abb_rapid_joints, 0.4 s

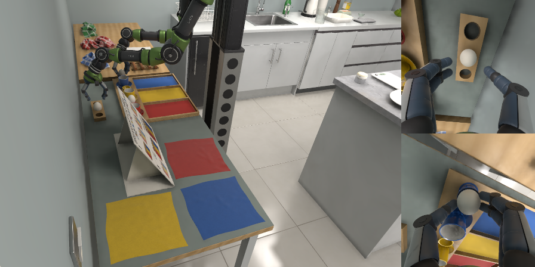R joints 18 -8 97 34 -66 119, 450 -280 878, 0 0 -100, -82 -57 0, 36, tips 0 -27 145, 12 27 147, -12 26 147. L joints -23 18 68 -25 -53 -139, 602 42 896, 0 0 -100, 99 16 0, 58, tips 0 38 146, 12 -37 147, -12 -36 147. Torso joints 784. Base. Camera 504 1455 1685, -27 -76 -60, -96 28 8
T_ROB_R: MoveAbsJ [17.8,-8.2,96.5,34.1,-65.5,119.4], vmax, fine, tool0;
T_ROB_R: g_MoveTo 36.4;
T_ROB_R: Set_thumb [0.0,-26.9,145.3];
T_ROB_R: Set_index [11.5,27.2,146.6];
T_ROB_R: Set_middle [-11.5,26.0,146.5];
T_ROB_L: MoveAbsJ [-22.9,17.7,68.5,-25.4,-53.5,-138.7], vmax, fine, tool0;
T_ROB_L: g_MoveTo 57.6;
T_ROB_L: Set_thumb [0.0,38.0,145.6];
T_ROB_L: Set_index [11.5,-36.8,146.7];
T_ROB_L: Set_middle [-11.5,-36.5,146.8];
Set_torso [784.2];
Set_base [0.0,0.0,0.0];

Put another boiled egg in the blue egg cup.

T_ROB_R: g_MoveTo 42.1;
T_ROB_R: Set_thumb [0.0,-30.7,145.7];
T_ROB_R: Set_index [11.5,30.7,146.9];
T_ROB_R: Set_middle [-11.5,29.3,146.7];
T_ROB_L: g_MoveTo 57.8;
T_ROB_L: Set_thumb [0.0,38.4,145.6];
T_ROB_L: Set_index [11.5,-36.4,146.7];
T_ROB_L: Set_middle [-11.5,-36.3,146.8];
Set_base [0.1,0.0,0.0];
